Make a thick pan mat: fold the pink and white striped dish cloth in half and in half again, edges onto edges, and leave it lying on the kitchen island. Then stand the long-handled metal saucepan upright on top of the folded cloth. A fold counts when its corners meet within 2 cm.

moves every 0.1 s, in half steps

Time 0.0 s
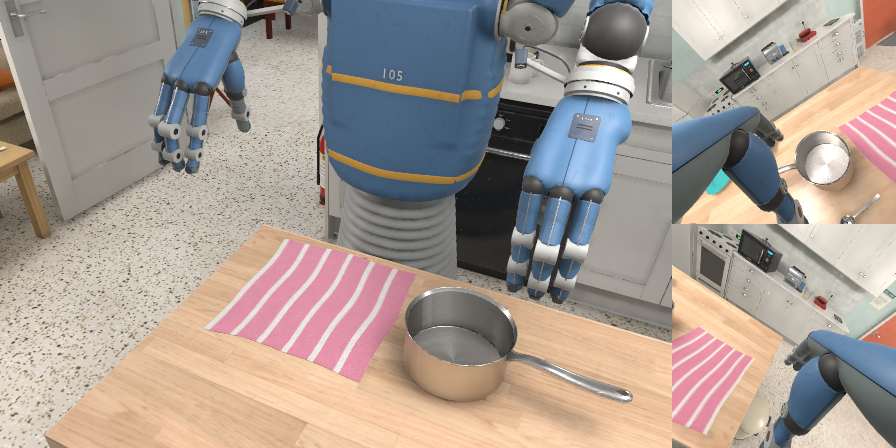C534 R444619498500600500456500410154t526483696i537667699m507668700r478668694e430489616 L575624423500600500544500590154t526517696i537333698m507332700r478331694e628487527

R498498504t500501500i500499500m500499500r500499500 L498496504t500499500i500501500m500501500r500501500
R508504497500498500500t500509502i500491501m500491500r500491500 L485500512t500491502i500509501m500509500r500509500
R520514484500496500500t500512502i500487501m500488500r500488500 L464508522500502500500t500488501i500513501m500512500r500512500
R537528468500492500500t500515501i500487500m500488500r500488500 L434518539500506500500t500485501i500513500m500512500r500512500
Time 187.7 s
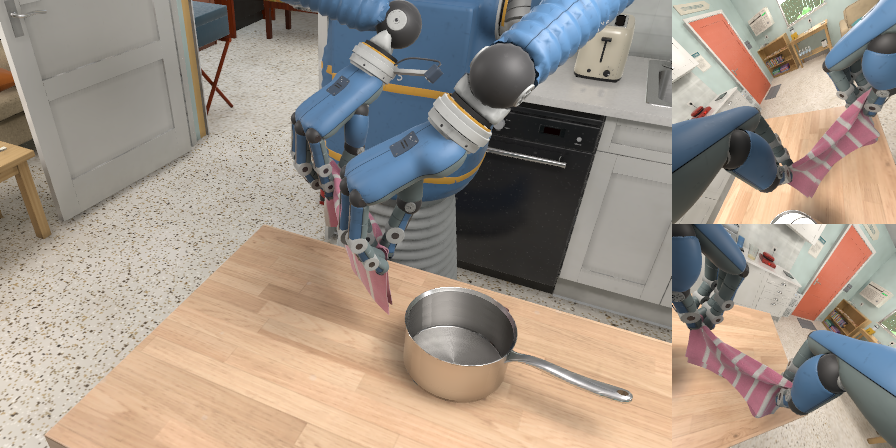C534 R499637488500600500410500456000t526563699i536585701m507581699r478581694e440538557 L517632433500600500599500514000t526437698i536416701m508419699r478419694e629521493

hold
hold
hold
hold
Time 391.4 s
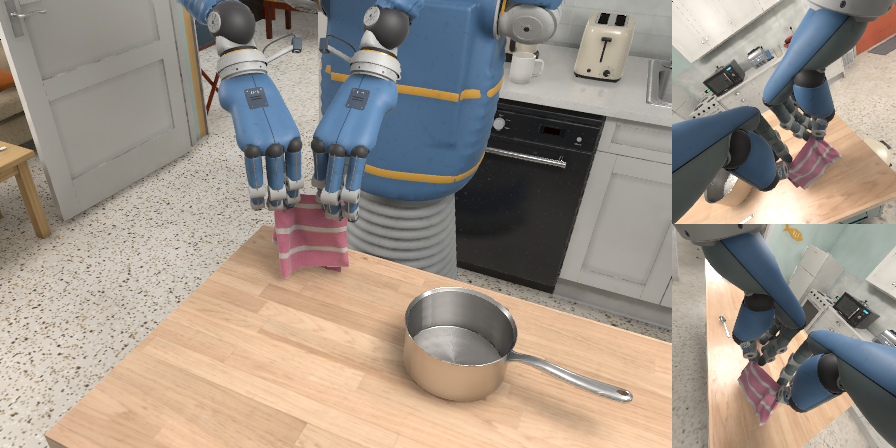C534 R475637480502600502535501406000t528570697i537594699m507585700r478584694e399537593 L502637479498600502538499593006t525424692i538404703m507379700r479377694e580485539

Lt502499500m500490500r500490500
Lm500491500r499490499
Lm500492500
hold
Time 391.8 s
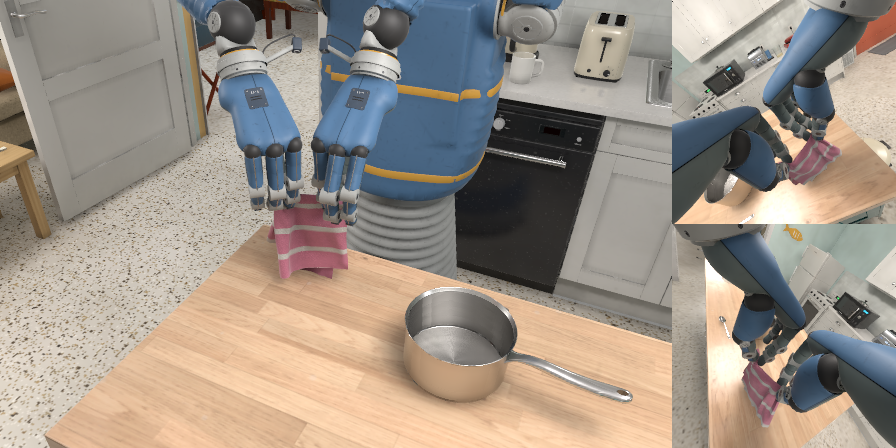C534 R475637480502600502535501406000t528570697i537594699m507585700r478584694e399537593 L502637479498600502538499593013t525425693i538405702m507367700r478366693e580485539

Lr500499500
hold
hold
hold
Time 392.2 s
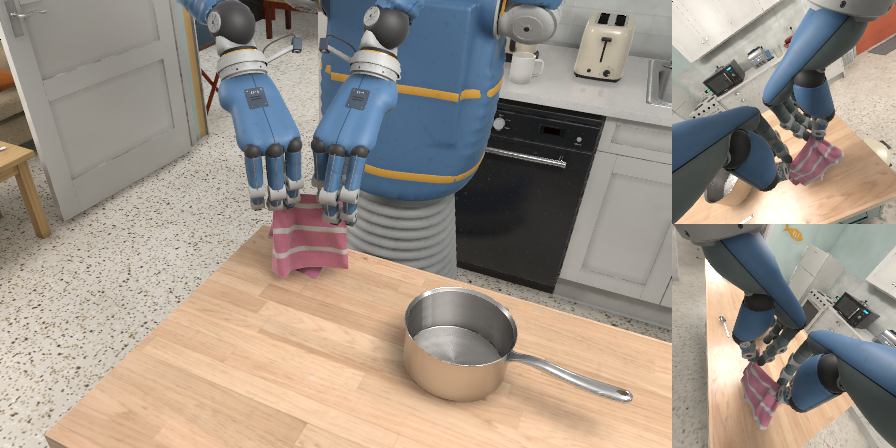C534 R475637480502600502535501406000t528570697i537594699m507585700r478584694e399537593 L502637479498600502538499593014t525425693i538405702m507366700r478365693e580485539

hold
hold
hold
hold
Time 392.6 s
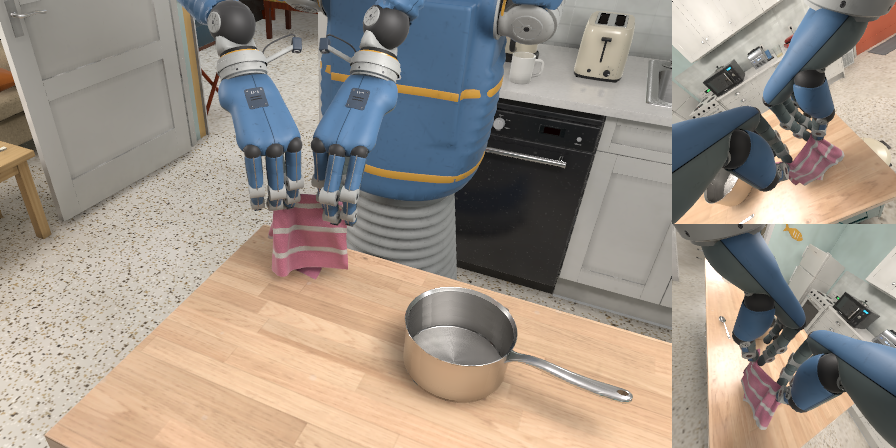C534 R475637480502600502535501406000t528570697i537594699m507585700r478584694e399537593 L502637479498600502538499593014t525425693i538405702m507366700r478365693e580485539

hold
hold
hold
hold
hold
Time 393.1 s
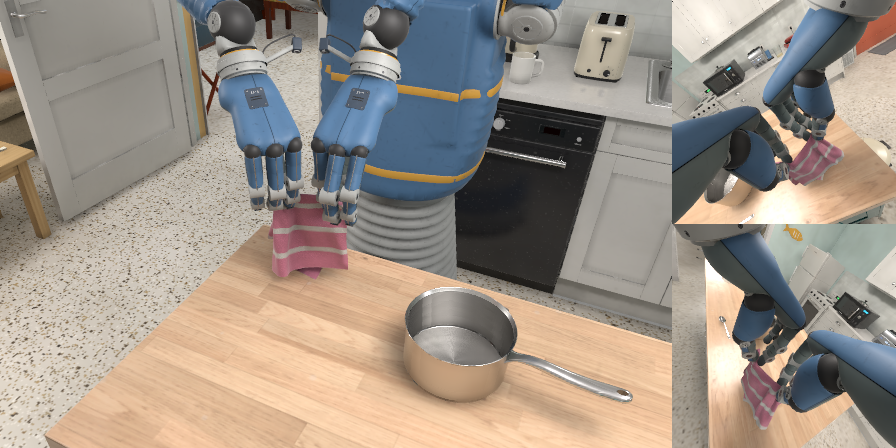C534 R475637480502600502535501406000t528570697i537594699m507585700r478584694e399537593 L502637479498600502538499593014t525425693i538405702m507366700r478365693e580485539

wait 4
R504478498499502506500 L504486498501500508500
R507460493499502514500 L505474493500500516500
R509442489501502524500e547452473 L509468489501500526500
R515438488501500532500 L513472489500500534500e622530399
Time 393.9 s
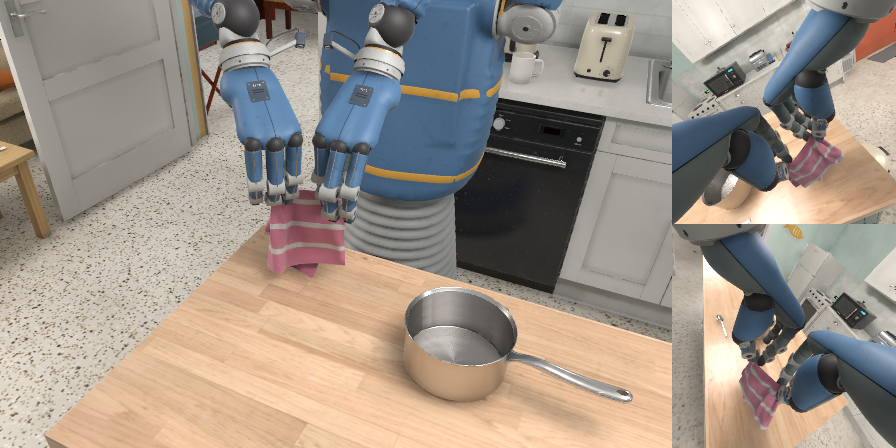C534 R475633479497600501534502406000t528570697i537594699m507585700r478584694e403532592 L501634478492600501538502592014t525425693i538405702m507366700r478365693e586484536

R515444486502500536500 L511486489502500540500e638554373
R513452489502500538500 L507498489503500544500e640576361
R511464489502500538500 L501508490503500546500e639604353
R509474493500500540500 L497518492503502546500
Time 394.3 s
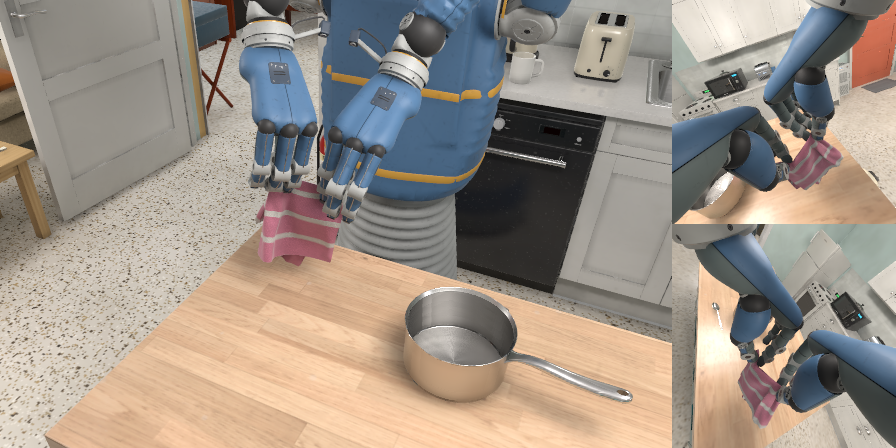C534 R476625476478598502533510406000t528570697i537594699m507585700r478584694e414522587 L501633476471596501537511592014t525425693i538405702m507366700r478365693e608493517

R509480493500498540500 L493522495503502548500
R512484495500498540500 L493526495505500548500
R512488495500498540500 L492528497505500548500
R510494499502500540500 L490532497505500546500
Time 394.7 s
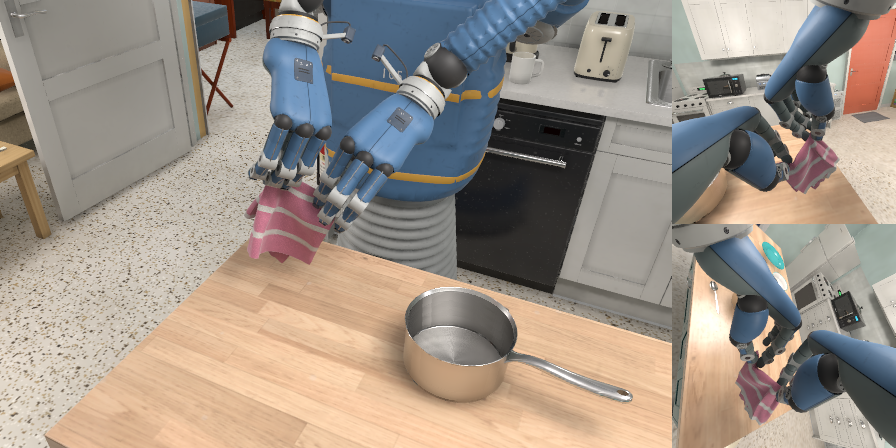C534 R476623475458591503531517406000t528570697i537594699m507585700r478584694e428514581 L498636475448586502534518592014t525425693i538405702m507366700r478365693e628515497

R508498501500500540500e592482452 L486536499503500546500
R508500501500500538500e588488455 L484536500503500546500
R504500502499500532500 L484532502502500540500
R504500502501500524500 L488524501501500532500
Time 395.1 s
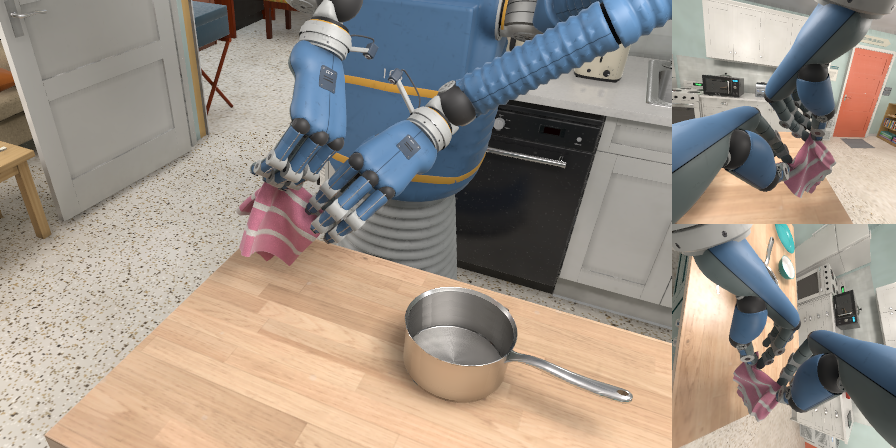C534 R476623475442581503527522406000t528570697i537594699m507585700r478584694e442509576 L496640474432573503530524592014t525425693i538405702m507366700r478365693e640542485

L494514503502500522500
R500498504501500508500
L498500504
hold
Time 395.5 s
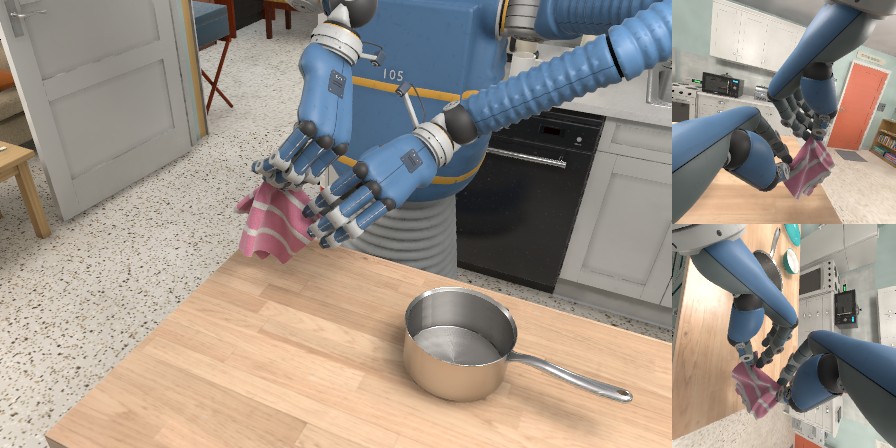C534 R476622474435576503524525406000t528570697i537594699m507585700r478584694e446508574 L494642474424565503527527593014t525425693i538405702m507366700r478365693e643552483

hold
hold
hold
hold
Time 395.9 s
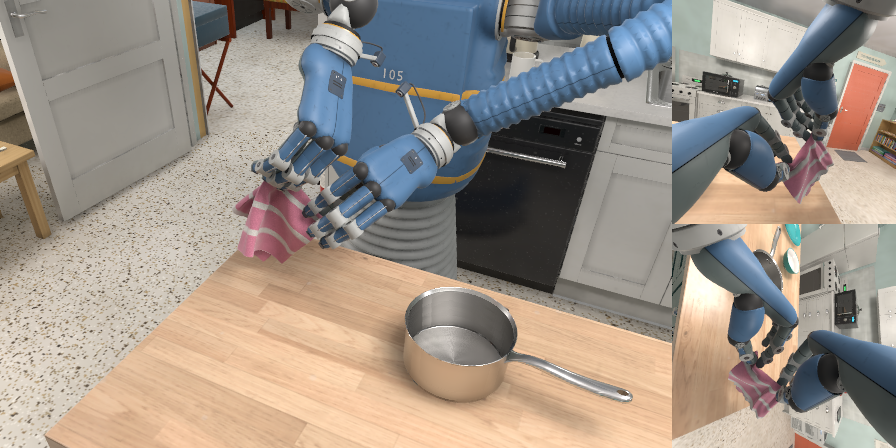C534 R476622474435576504524525406000t528570697i537594699m507585700r478584694e447509574 L494642474424565504527526593014t525425693i538405702m507366700r478365693e644552483

R496498504 L494498505
hold
hold
hold
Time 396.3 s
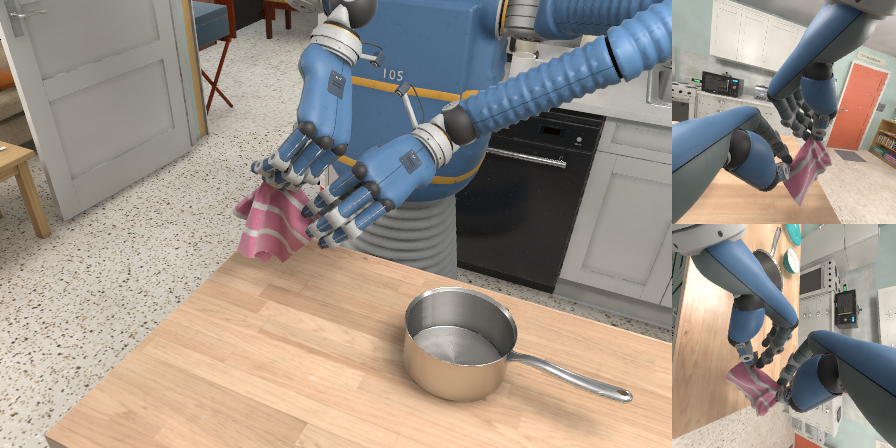C534 R476623474435576503524525406000t528570697i537594699m507585700r478584694e446509574 L494642474424565504527526593014t525425693i538405702m507366700r478365693e643552483

hold
hold
hold
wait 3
R498492504499498494500 L494498503499500506500
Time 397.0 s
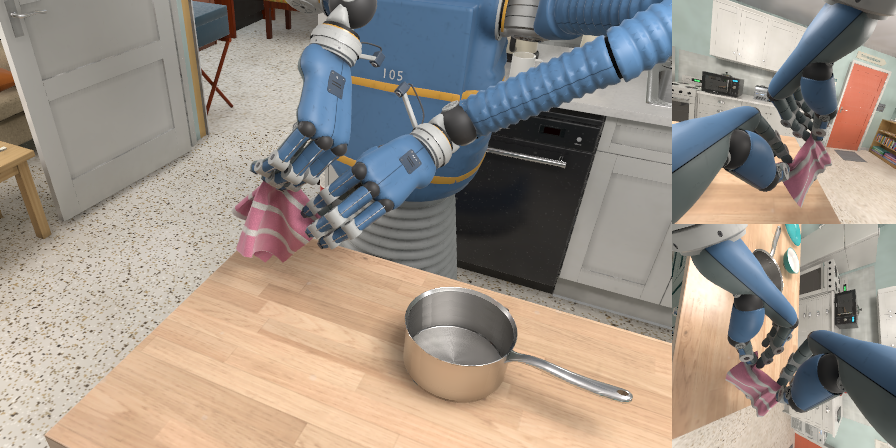C534 R476623474435576504524525406000t528570697i537594699m507585700r478584694e446509574 L494642474424565504527526593014t525425693i538405702m507366700r478365693e643552483

R496488504499498490500 L488502503499500514500
R496482504500498482500 L482506504499498526500
R494480505500498478500 L476508504500498534500
R494478505499500474500 L474510505500498540500
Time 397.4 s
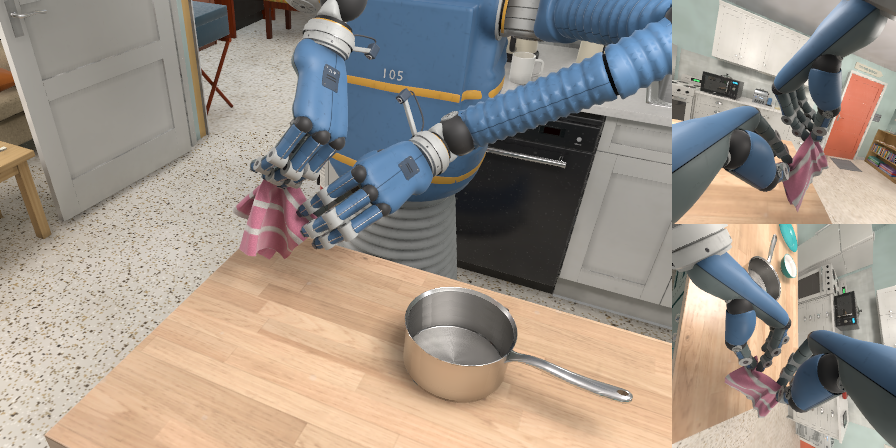C534 R476621475440580503527523407000t528570697i537594699m507585700r478584694e441509577 L491643474418557503524529593014t525425693i538405702m507366700r478365693e644562481

R492478503499500474500 L474508503500500542500
R492482505500500478500 L478508504502500536500
R494486503500500484500 L484506504501500530500
hold
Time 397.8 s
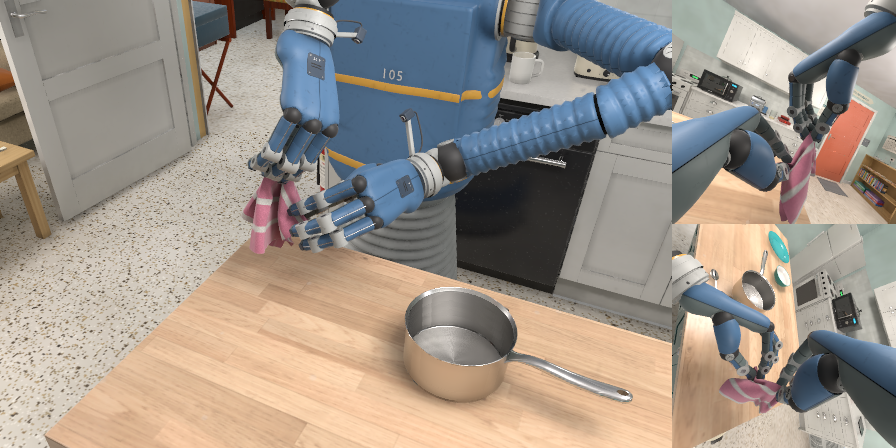C534 R476619475451587502530520407000t528570697i537594699m507585700r478584694e432510581 L487643474408540503517533593014t525425693i538405702m507366700r478365693e644578479

L494500505
R500494504
hold
hold
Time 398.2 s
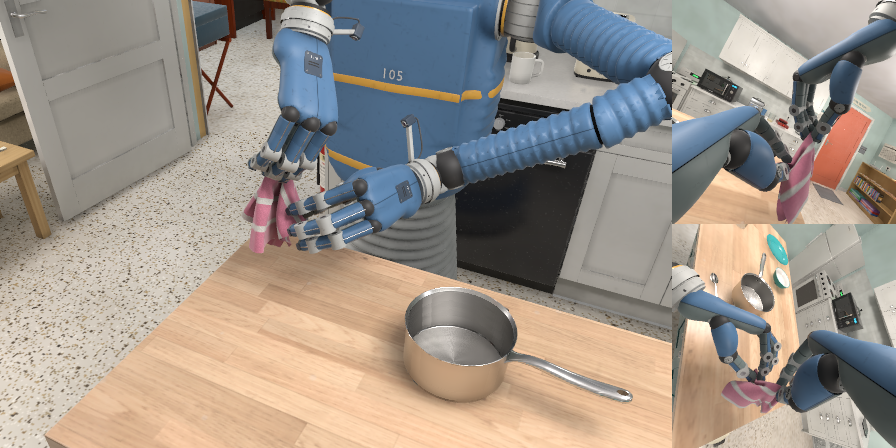C534 R476619475452588502530519407000t528570697i537594699m507585700r478584694e432510581 L486643474407535503516534593014t525425693i538405702m507366700r478365693e643581479

hold
hold
hold
hold
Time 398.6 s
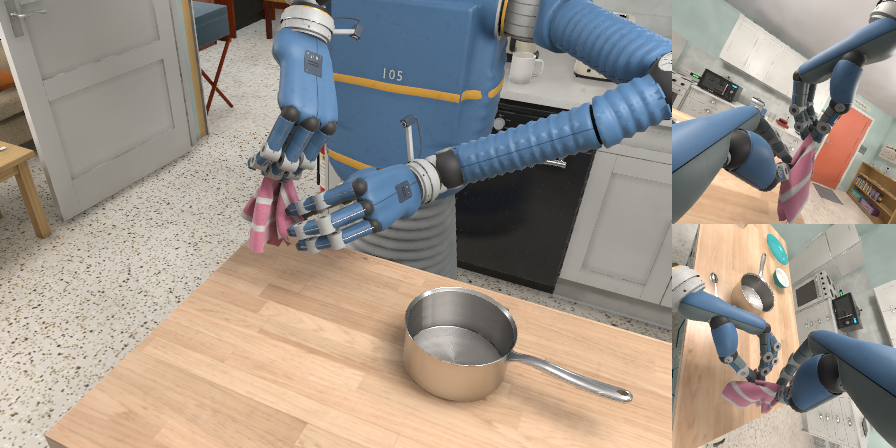C534 R476619475452588502530519407000t528570697i537594699m507585700r478584694e432510581 L486643474407536503516534593014t525425693i538405702m507366700r478365693e643581479

hold
hold
hold
hold
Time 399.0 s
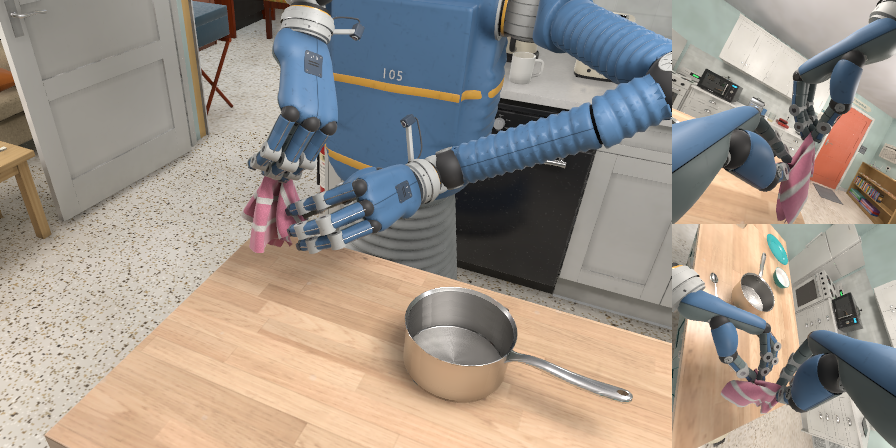C534 R476619475452588502530519407000t528570697i537594699m507585700r478584694e432510581 L486643474407536503516534593014t525425693i538405702m507366700r478365693e643581479

hold
hold
hold
Lt502515503i499497498m500515501r500516501
Lt503541505i499480498m500520500r500517500
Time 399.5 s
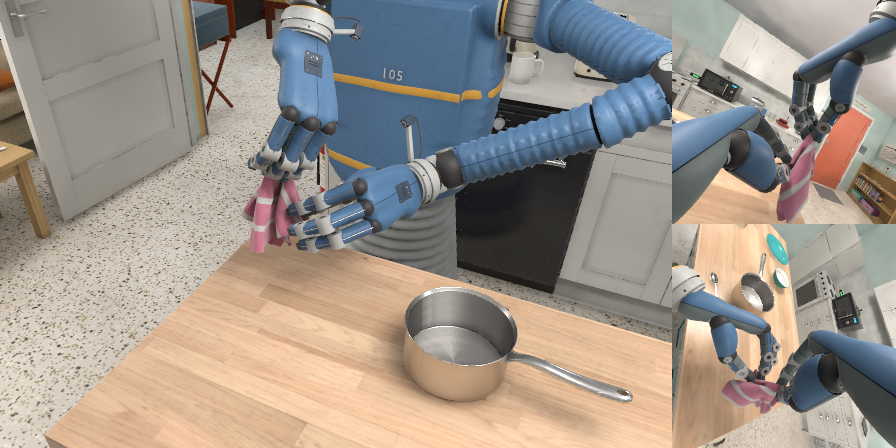C534 R476619475452588502530519407000t528570697i537594699m507585700r478584694e432510581 L486644474407536503516534593018t526434695i537405700m507375701r478375694e643581479

Lt503549503i499469496m500512499r500512500
Lt500531501i500480499m500503499
Lt499508500i500495500
Lt499497500
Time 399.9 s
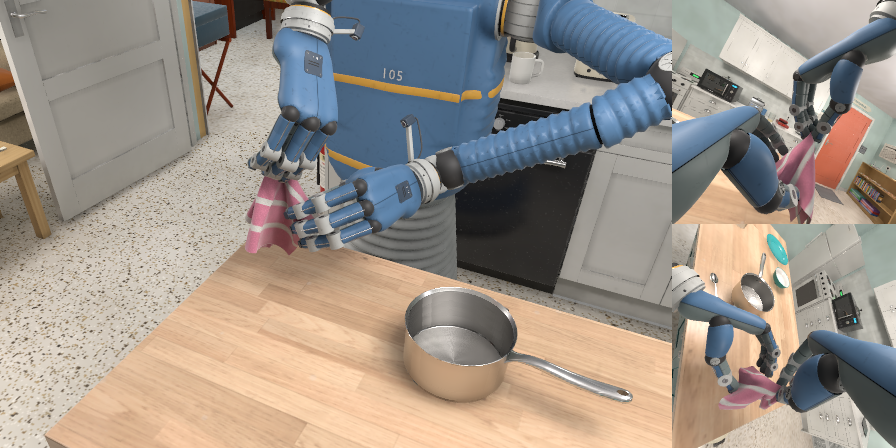C534 R476619475452588502530519407000t528570697i537594699m507585700r478584694e432510581 L486643474407536503516534593064t527471698i537381699m507382700r478381694e643581479

Lt499496500
hold
Lt499500500i500499500r500501500
Lt500497500i500501500m500501500r500505500
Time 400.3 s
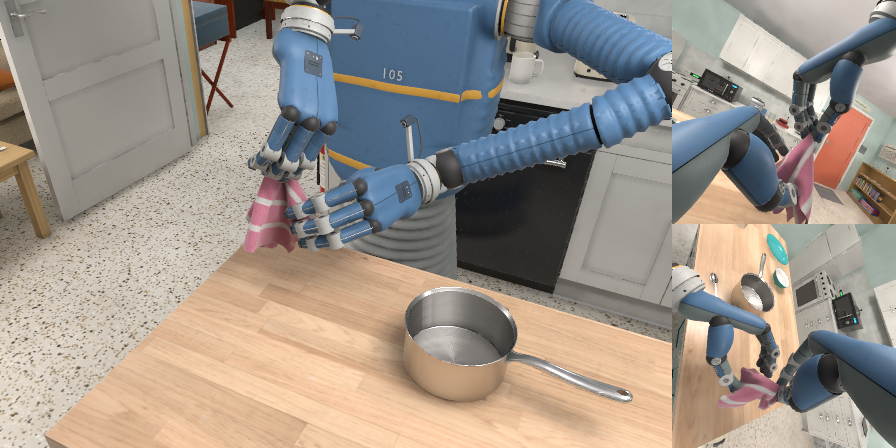C534 R476619475452588502530519407000t528570697i537594699m507585700r478584694e432510581 L486643474407536503516534593061t526469698i537382699m507382700r478382694e643581479

Lt500494500i500502500m500502500
Lt500500501i500501500m500499500r500498500
Lt500502500m500499500
hold
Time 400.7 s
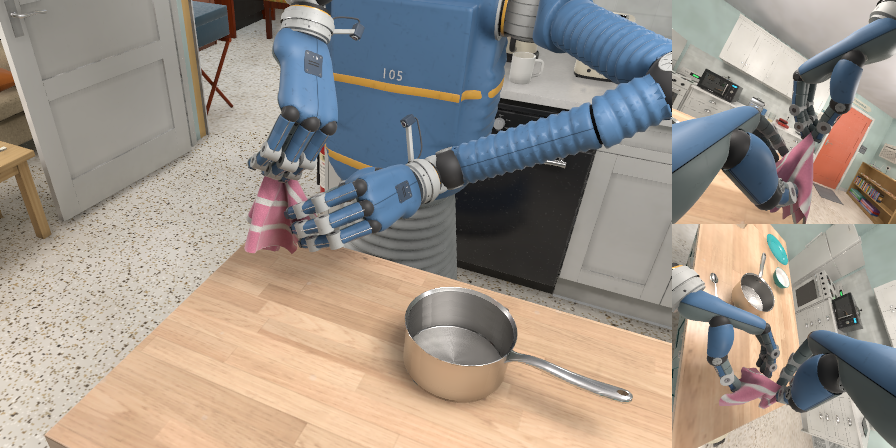C534 R476619475452588502530519407000t528570697i537594699m507585700r478584694e432510581 L486643474407536503516534593059t526468698i537383699m507382700r478382694e643581479

hold
hold
hold
hold
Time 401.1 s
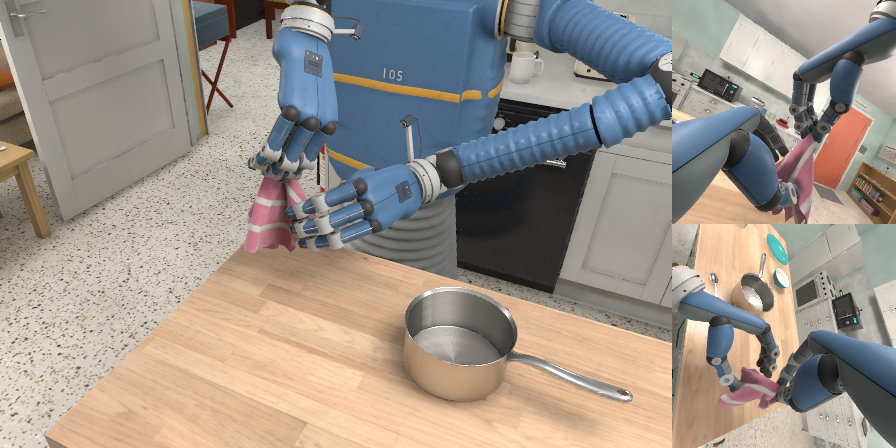C534 R476619475452588502530519407000t528570697i537594699m507585700r478584694e432510581 L486643474407536503516534593060t526468698i537383699m507382700r478381694e643581479

hold
hold
hold
hold
hold
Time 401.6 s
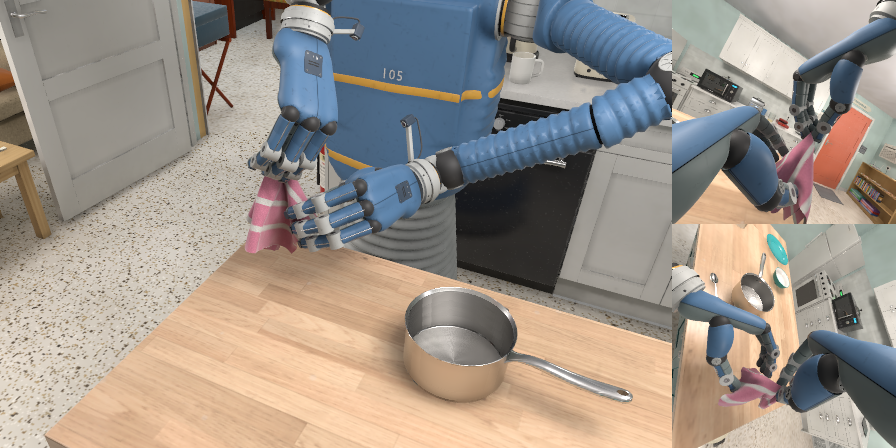C534 R476619475452588502530519407000t528570697i537594699m507585700r478584694e432510581 L486643474407536503516534593060t526468698i537383699m507382700r478381694e643581479

hold
hold
hold
hold
R498488502e495514490 L518490502
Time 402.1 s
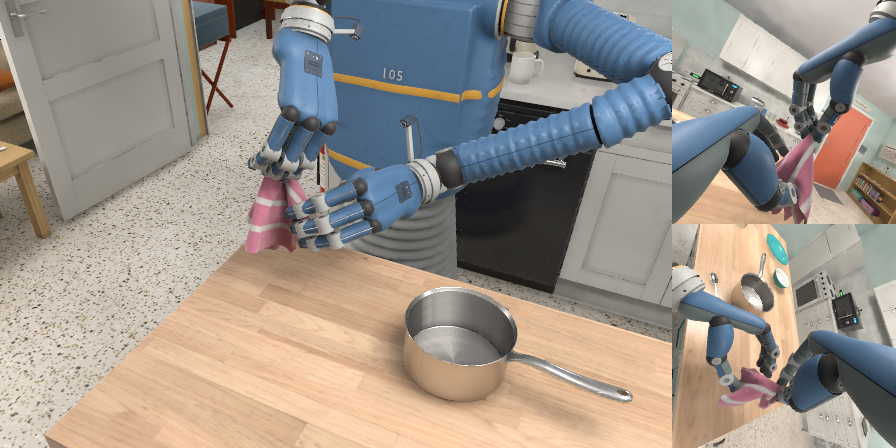C534 R476619475452588502530519407000t528570697i537594699m507585700r478584694e432510581 L486643474407536503516534593060t526468698i537383699m507382700r478381694e643581479

R500476502 L536486502
R500454504 L550488501
R500434504 L553496503
R498414504e499486514 L541514504
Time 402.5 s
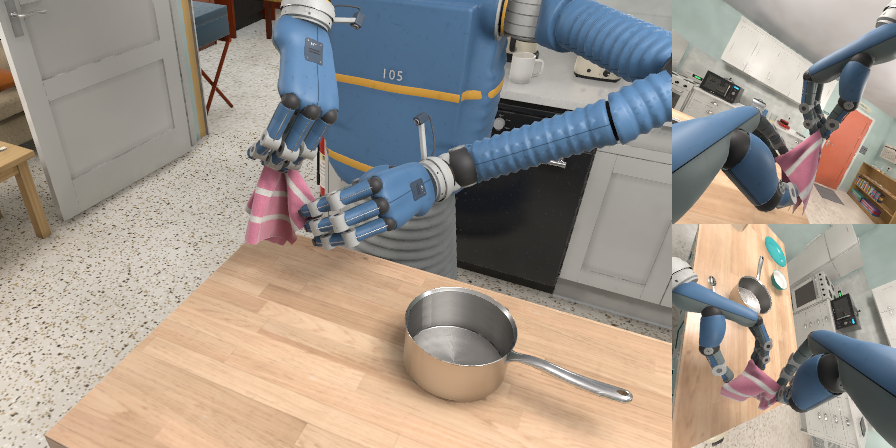C534 R476612475452588502531519407000t528570697i537594699m507585700r478584694e431509583 L493642474407536503515534593060t526468698i537383699m507382700r478381694e650580481

R496404504e499486514 L526528503
R496410502 L515534505
R496428502 L508528501
R498456504 L504518502
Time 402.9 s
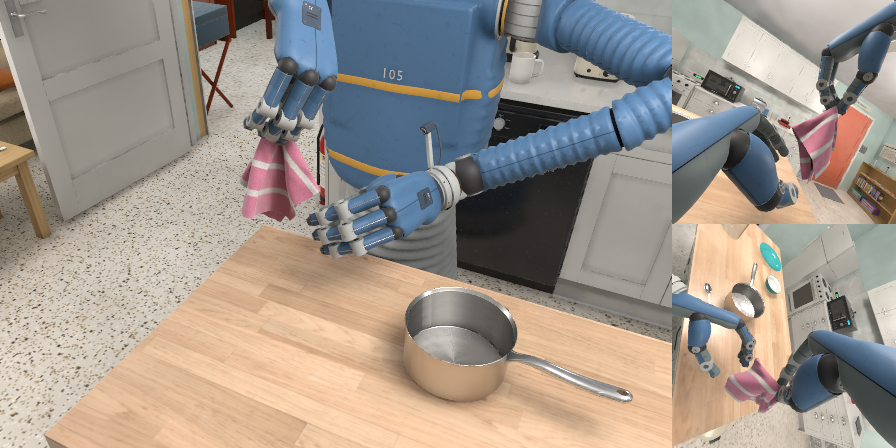C534 R475600475452588502531519407000t528570697i537594699m507585700r478584694e431506587 L496647474407536503516534593060t526468698i537383699m507382700r478381694e653583482

R500476504
hold
hold
hold
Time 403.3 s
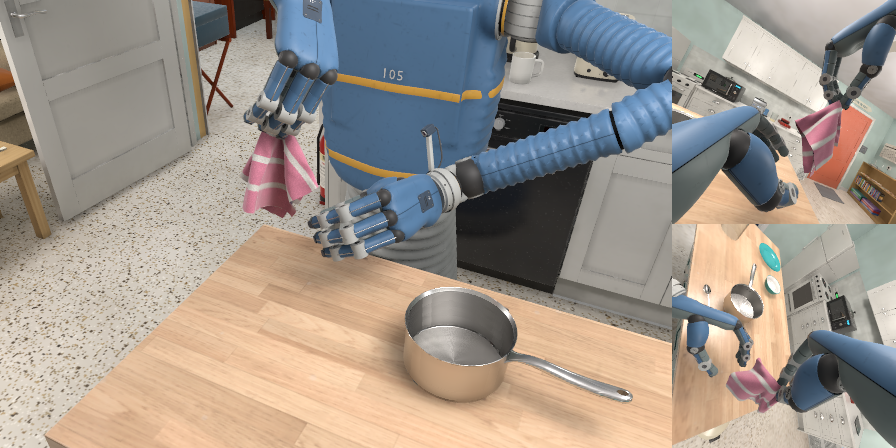C534 R476597475452588502530519407000t528570697i537594699m507585700r478584694e432505587 L496648474407535503516534593060t526468698i537383699m507382700r478381694e653584482

hold
hold
L500496504
hold
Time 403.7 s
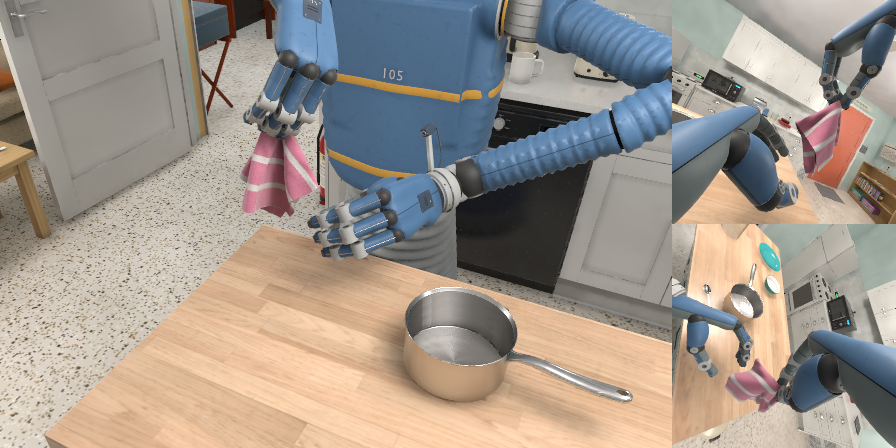C534 R476597475452588502530519407000t528570697i537594699m507585700r478584694e432505587 L496648474407536503516534593060t526468698i537383699m507382700r478381694e653584482

hold
hold
L498496502
hold
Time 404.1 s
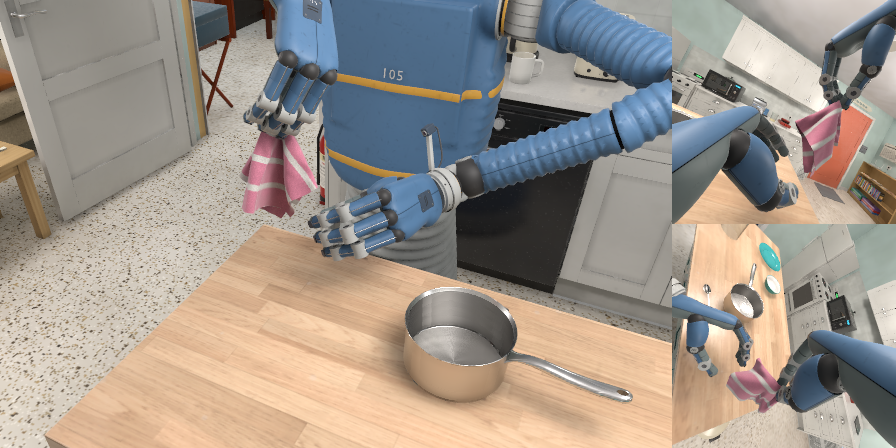C534 R476597475452588502530519407000t528570697i537594699m507585700r478584694e432505587 L497648474407536503516534593060t526468698i537383699m507382700r478381694e653584482

hold
hold
hold
hold
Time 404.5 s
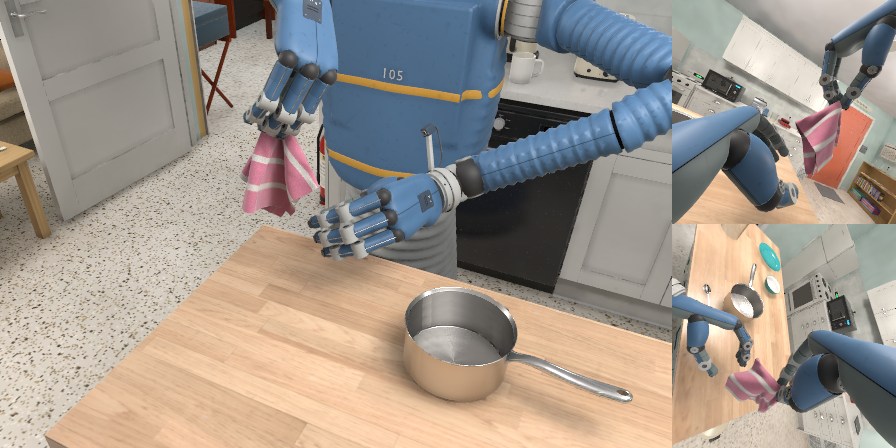C534 R476597475452588502530519407000t528570697i537594699m507585700r478584694e432505587 L496648474407536503516534593060t526468698i537383699m507382700r478381694e653584482

hold
hold
hold
hold
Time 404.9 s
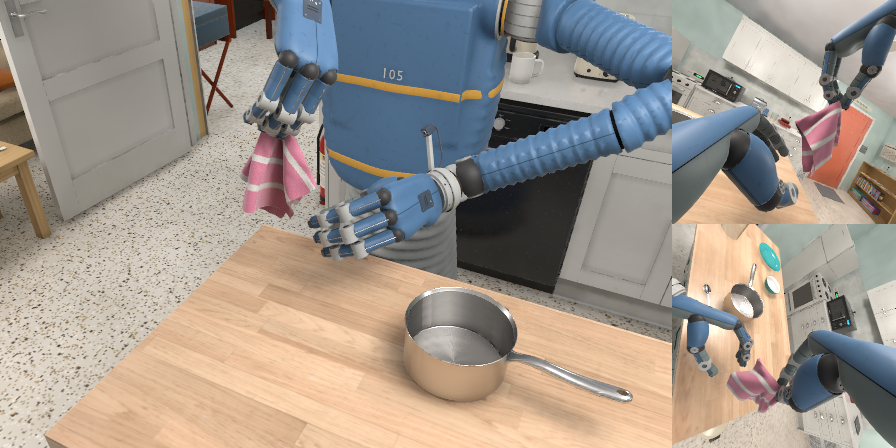C534 R476597475452588502530519407000t528570697i537594699m507585700r478584694e432505587 L496648474407536503516534593060t526468698i537383699m507382700r478381694e653584482

hold
hold
hold
hold
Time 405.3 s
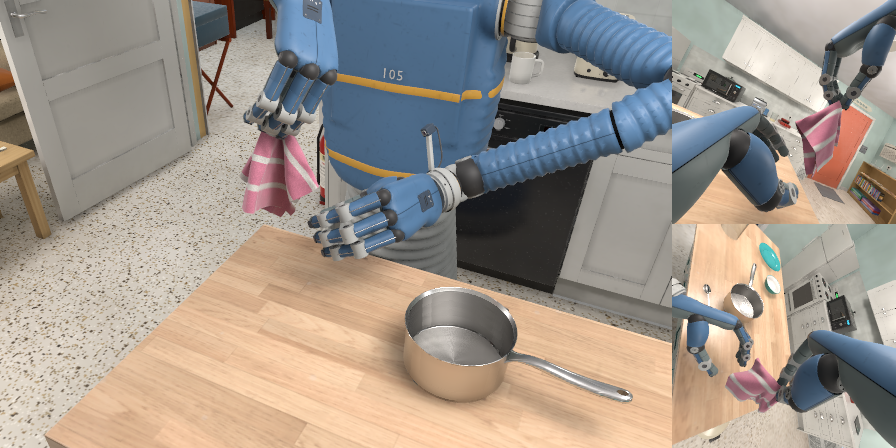C534 R476597475452588502530519407000t528570697i537594699m507585700r478584694e432505587 L496648474407536503516534593060t526468698i537383699m507382700r478381694e653584482

hold
hold
hold
hold
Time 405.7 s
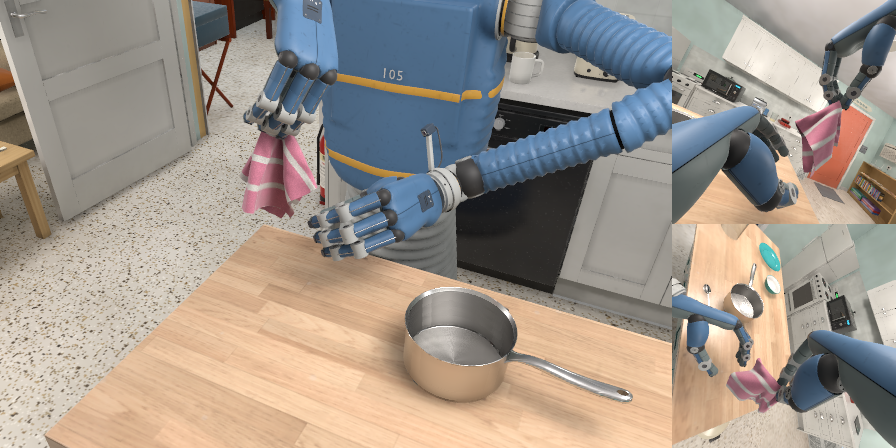C534 R476597475452588502530519407000t528570697i537594699m507585700r478584694e432505587 L496648474407536503516534593060t526468698i537383699m507382700r478381694e653584482

hold
L500494502t500499500m500501500r500501500
L508478495501504494500t500491500i500508500m500509500r500510500e523480508
Re501510488 L519458486505508487500t500497500i500501500m500501500r500506500e546452517
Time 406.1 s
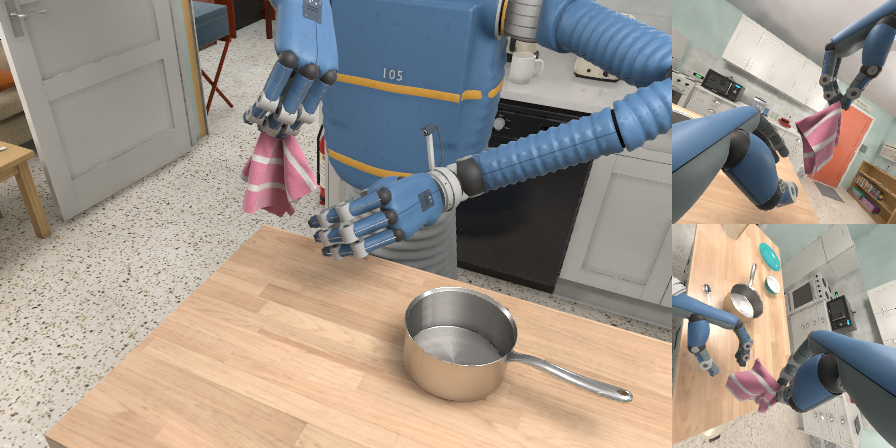C534 R476597475452588502530519407000t528570697i537594699m507585700r478584694e432505587 L497648474407536503516533593055t527466698i537385699m507385700r478384694e654583482

L532430475506514479500t501487498i500506499m500503499r500505500e582430536
L539412470509518473500t500497500i500504500m500505500r500504500e598416548
L535400466509520471500i500503500m500505500e588410549
L525396469509520471500t499500501i500502501m500504500e559400542
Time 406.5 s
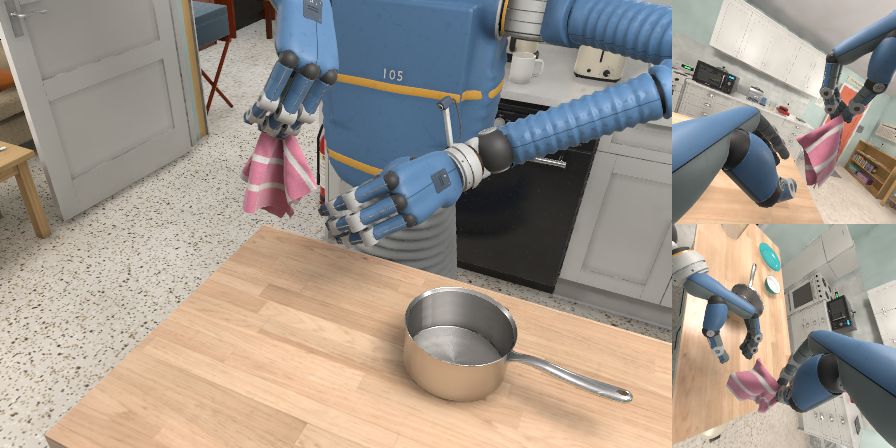C534 R476597475452588503530519407000t528570697i537594699m507585700r478584694e432505587 L503636469414549515529525592043t527459698i536390699m507391699r478392694e667571489

L503392472507520473500t500499500i501500500m500501500e515388527
L481392474505518475500t501487497i500507499m500504499e477370514
L463394474506516477500t500498500i500501500m500501500e441350508
L449400477504514477500t500491498i500505499m500503499e408332510
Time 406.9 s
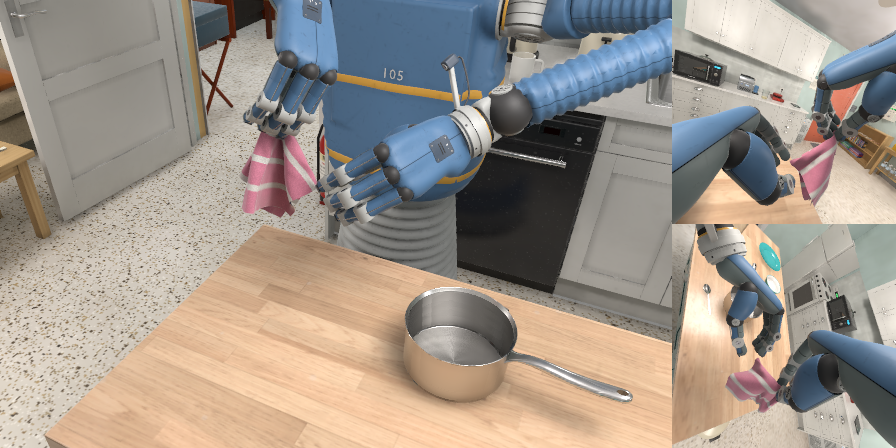C534 R476597474452588503530519407000t528570697i537594699m507585700r478584694e431505587 L501621465423558526542515589033t527453697i537394699m507394699r478392694e668552493

L442422484504512479500t499504501i500498500m500499500e392346507
L432468501t499505502i500499501m500499501e394406491
L429510515t500507502e407474472
L436536525498500496500e428520463
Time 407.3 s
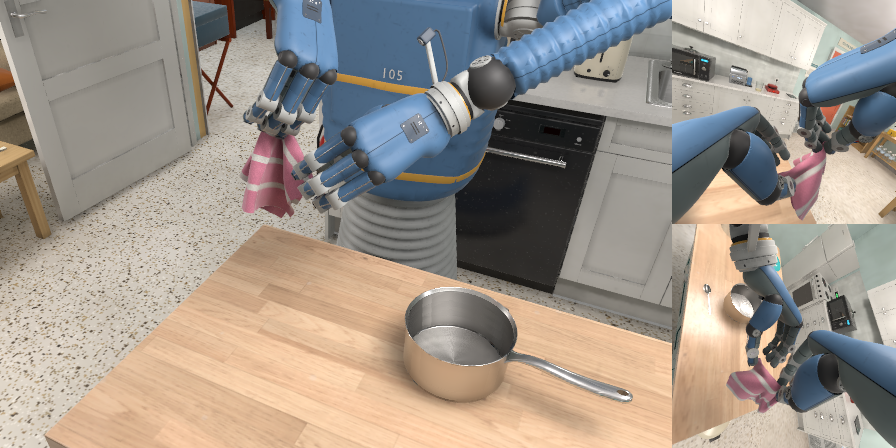C534 R476597475452588502530519407000t528570697i537594699m507585700r478584694e432505587 L491616464430564531548510587038t526457698i537393700m507393700r478392694e653533493

L452534521t500501500e450538465
L473522515
hold
hold
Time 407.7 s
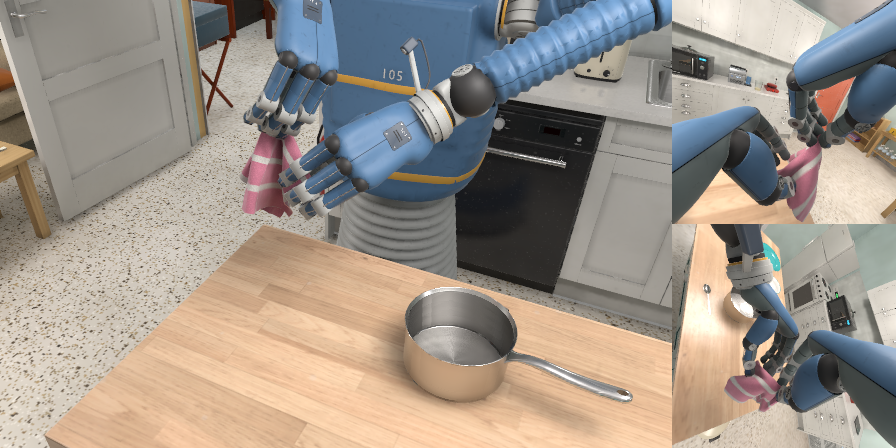C534 R476597474452588502530519407000t528570697i537594699m507585700r478584694e432505587 L486620466430564530547511587038t526457698i537393700m507393700r478392694e647536490

hold
hold
hold
L498498502
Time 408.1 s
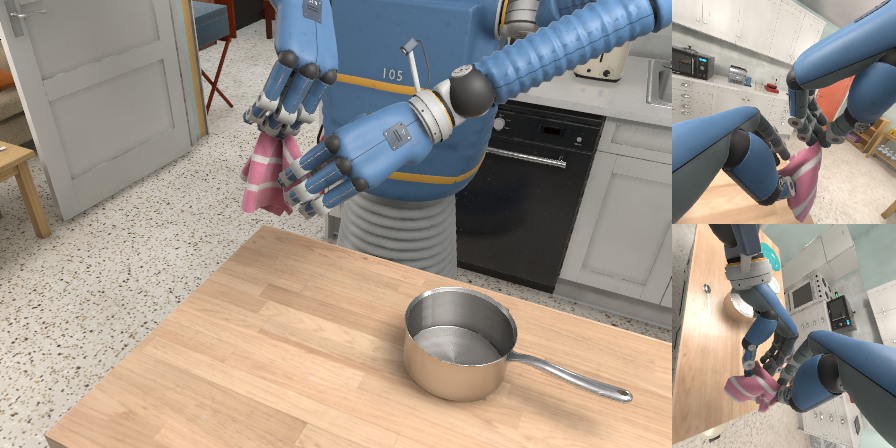C534 R475597475452588502530519407000t528570697i537594699m507585700r478584694e432505587 L486620466429564530547511587038t526457698i537393700m507393700r478392694e647537489

hold
hold
hold
hold
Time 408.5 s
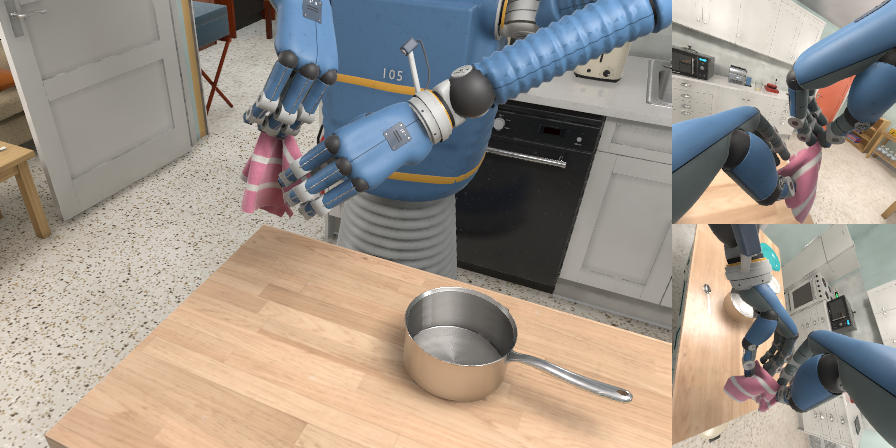C534 R476597475452588502530519407000t528570697i537594699m507585700r478584694e432505587 L486620466429564530547511587038t526457698i537393700m507393700r478392694e647537489

hold
hold
hold
hold
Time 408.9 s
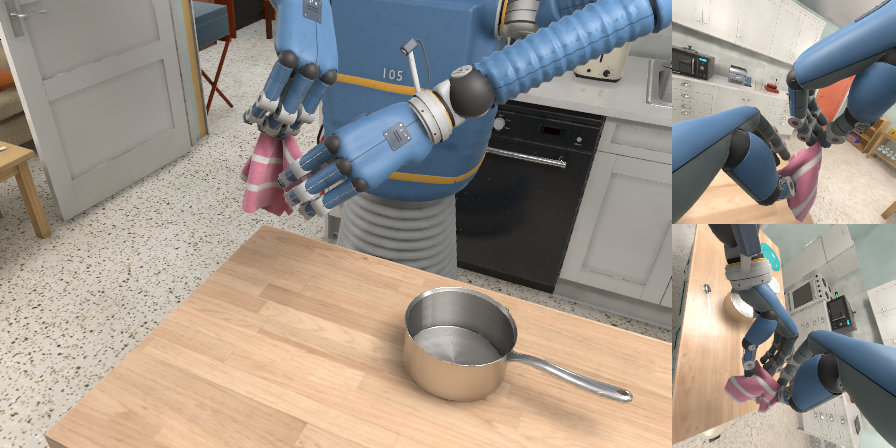C534 R476597475452588502530519407000t528570697i537594699m507585700r478584694e432505587 L486620466429564530547511587038t526457698i537393700m507393700r478392694e647537489

hold
hold
hold
hold
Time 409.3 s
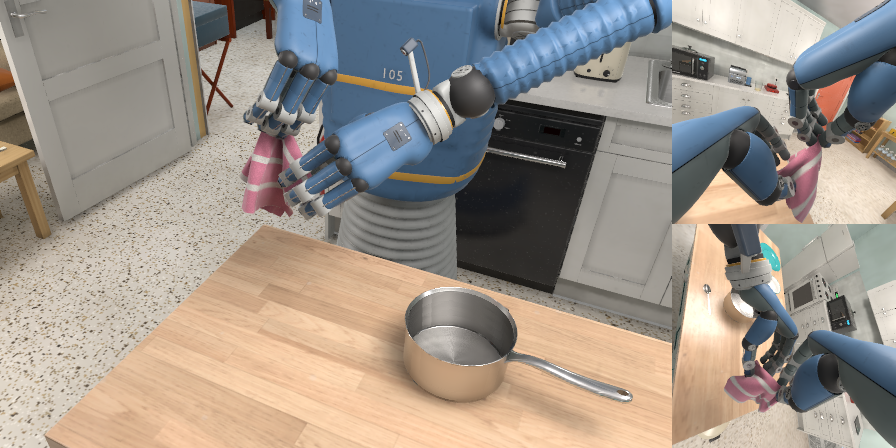C534 R476597475452588502530519407000t528570697i537594699m507585700r478584694e432505587 L486620466429564530547511587038t526457698i537393700m507393700r478392694e647537489

hold
hold
L498498502t500494500i500506500m500506500r500506500
L496498502
Lt500495500i500506500m500506500r500506500
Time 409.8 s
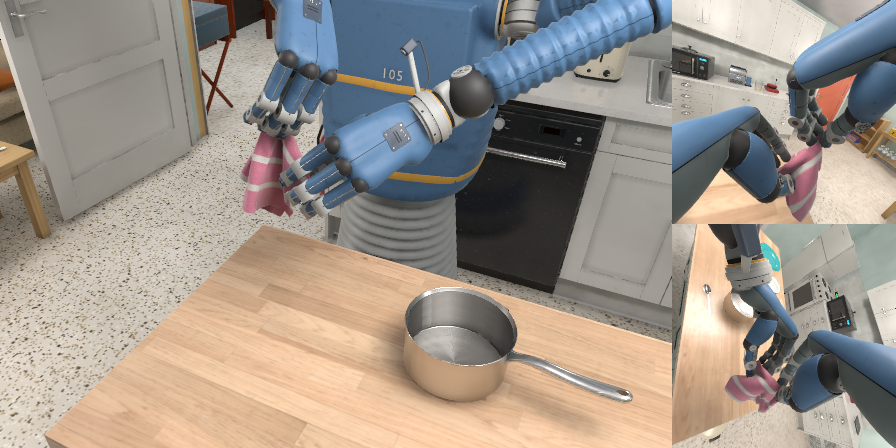C534 R476597475452588502530519407000t528570697i537594699m507585700r478584694e432505587 L486621466429564530547511587028t527452698i537399700m507398700r478398694e647537489

L494498503t500495500i500506500m500506500r500506500
Lt500495500i500506500m500506500r500506500
L496498500t500495500i500506500m500506500r500506500
L496498500t500495500i500506500m500506500r500506500
